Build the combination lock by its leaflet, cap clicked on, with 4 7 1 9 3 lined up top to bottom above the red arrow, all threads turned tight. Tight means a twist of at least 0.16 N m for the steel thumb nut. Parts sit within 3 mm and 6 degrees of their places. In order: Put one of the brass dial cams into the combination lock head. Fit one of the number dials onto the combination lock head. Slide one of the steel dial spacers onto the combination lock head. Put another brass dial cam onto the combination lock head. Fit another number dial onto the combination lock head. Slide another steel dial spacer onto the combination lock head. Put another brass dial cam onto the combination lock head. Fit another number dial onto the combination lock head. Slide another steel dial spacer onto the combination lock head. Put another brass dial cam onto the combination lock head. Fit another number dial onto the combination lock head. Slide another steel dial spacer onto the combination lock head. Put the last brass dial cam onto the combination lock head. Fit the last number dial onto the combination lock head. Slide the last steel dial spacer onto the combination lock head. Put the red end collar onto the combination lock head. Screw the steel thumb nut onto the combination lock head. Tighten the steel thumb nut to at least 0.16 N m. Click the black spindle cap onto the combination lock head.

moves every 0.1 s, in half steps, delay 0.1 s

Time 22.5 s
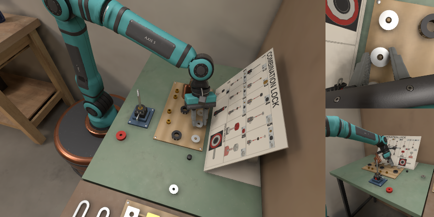C551 R536657357505591459401499487033

R448374514
R425378520
R407386523
R392402528
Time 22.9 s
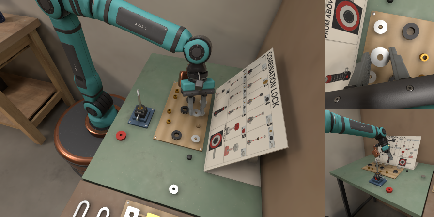C551 R530639358505591459401500487033

R381414530
R371430533
R364442533
R358456535
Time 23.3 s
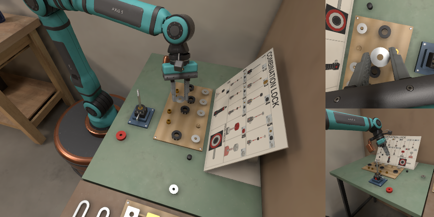C551 R513625362505591458401500487033

R358468535
R363484535
R374496533
R400504526
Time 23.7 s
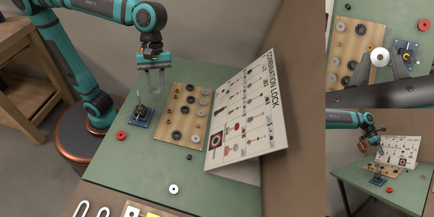C551 R491620368505591458401500487033

R429506518
R459506509
hold
hold
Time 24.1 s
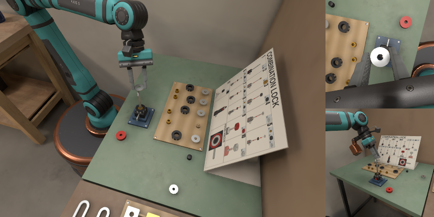C551 R478620371505591458401500487033

hold
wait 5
R498506499
R498512499
R498520499
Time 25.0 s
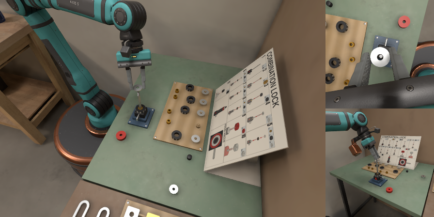C551 R477621371505591458401499487033

R498526499
R497538501
R497554501
R497572501
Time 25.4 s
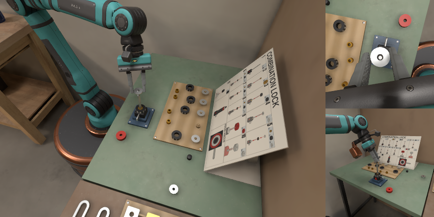C551 R477626371505591458401499487033

R498586499
R498594499
R498592499
R497574501
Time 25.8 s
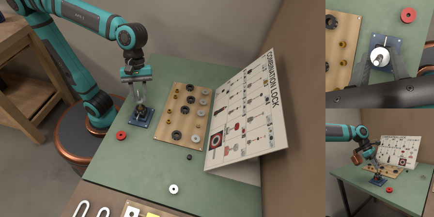C551 R477639371505591458401499487033

R497552501
R499530502
hold
hold
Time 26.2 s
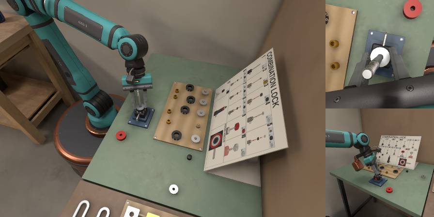C551 R477648371505591458401499487033

hold
R497498501
hold
R497498501500500500511
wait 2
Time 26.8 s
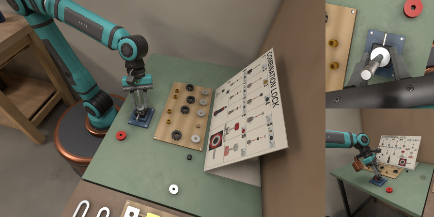C551 R477648371505591458401499487044

R498498499
R498496499
R498486499
R498470499498500499485
R498442499
R497414501
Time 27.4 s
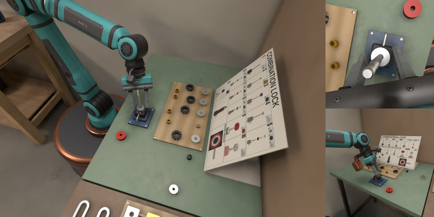C551 R477647371505591458401499487041

R499388502
R500372500
R512374496
R528388490
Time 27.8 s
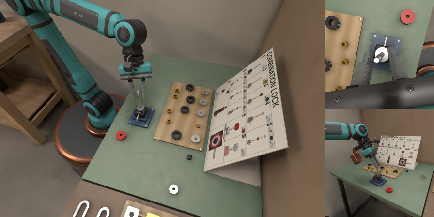C551 R477632371505591458401500487029

R558426480
R584466473
R601516470
R603556469500500500500
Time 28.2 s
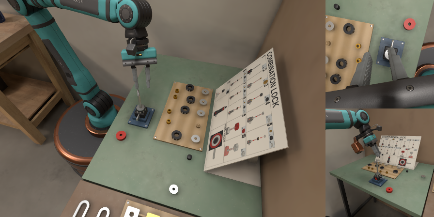C551 R484618369505591458401500487029

R591590473
R576610478
R559624483
R544630488
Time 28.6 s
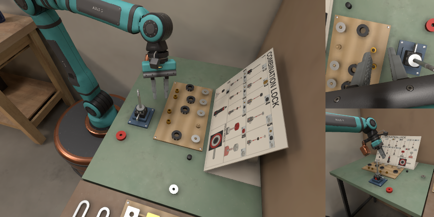C551 R499629364505591458401499488029

R529628492
R518618495
R508592498
R502566501
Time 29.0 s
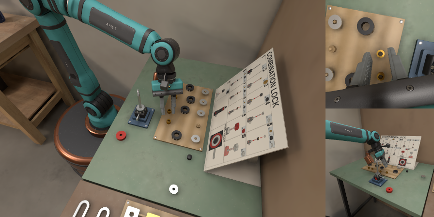C551 R505649363505591458401499488029

R499536502
hold
R499504502
hold
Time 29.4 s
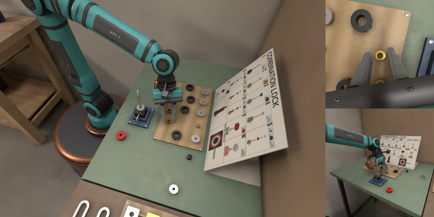C551 R506658363505591458401500487029

hold
hold
R497512501
R497524501
R497524501
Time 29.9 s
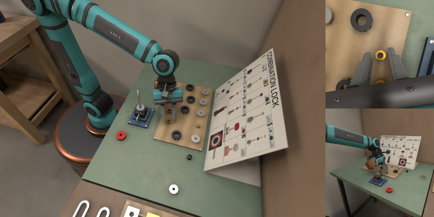C551 R506658363505591458401500487029

hold
hold
R499500502
R499500502500500500484
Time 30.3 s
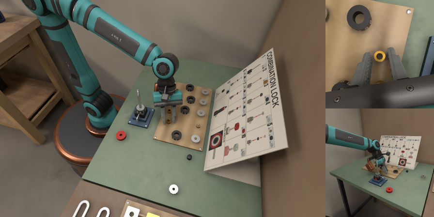C551 R506661363505591458401500487029

hold
hold
hold
R497496501
R497486501500500500494
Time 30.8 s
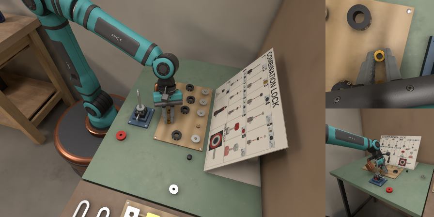C551 R506662363505591458401500487017

R497468501
R497438501
R493408503
R485380505
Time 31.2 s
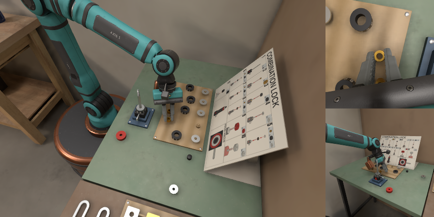C551 R506657363505591458401500487017

R473366509
R456362512
R440364519
R422376525
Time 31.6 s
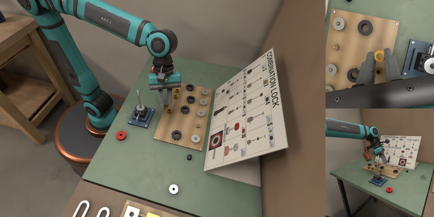C551 R502637364505591458401500487017

R407392530
R395422534
R393450533
R408478528
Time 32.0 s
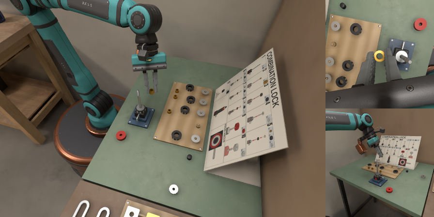C551 R488621368506591458401500487017

R432496520
R461504513
hold
hold
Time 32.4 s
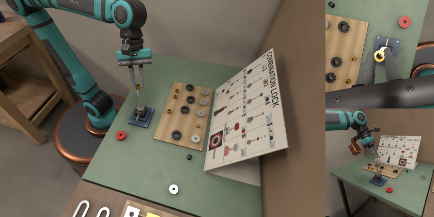C551 R477620372505591458401500487017

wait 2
R497506498
R497512498
R497520498
R498526499
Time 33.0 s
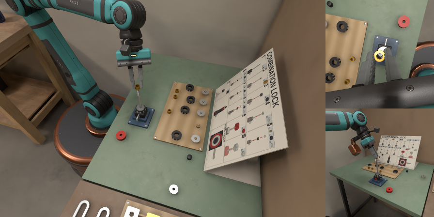C551 R477621372505591458401500487017

R498538499
R498552499
R497572501
R497588501
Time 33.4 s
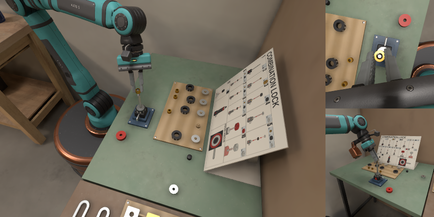C551 R477626371505591458401500487017

R499594502
R500592500
R499574502
R497552501
